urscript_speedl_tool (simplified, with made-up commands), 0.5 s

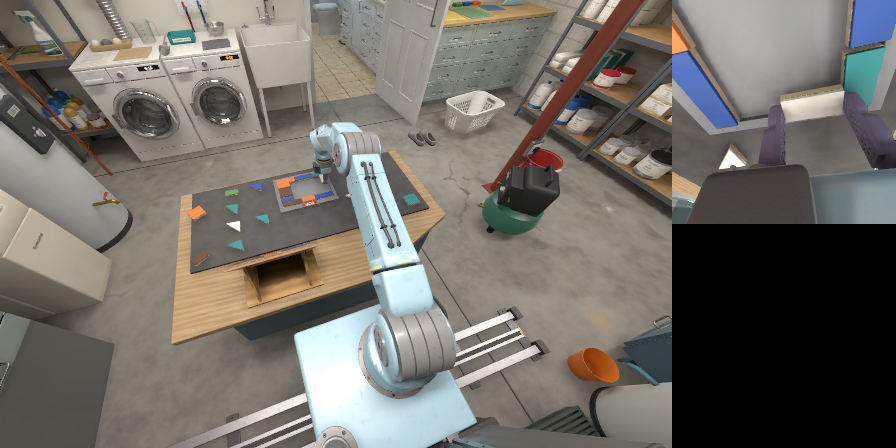R -46 701 760, 0 100 0, -32 0 95, 50. Base. Camera 744, 0 80 60, 100 0 0

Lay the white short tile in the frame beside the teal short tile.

speedl(in_tool([-0.003, 0.003, 0.002, 0.00, 0.00, 0.00]), a=5)
rq_move(99)
set_base([0.000, 0.000, 0.000])
